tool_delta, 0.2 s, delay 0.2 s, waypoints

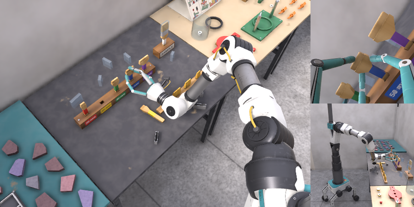R -114 1071 858, -71 0 71, 0 100 -1, 38, tips 0 -25 199, 23 13 199, -22 12 199. Base. Camera 1188, 0 84 54, 100 0 0

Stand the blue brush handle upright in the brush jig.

R497491462495514514474t500511497i486493496m514492495 B500500500
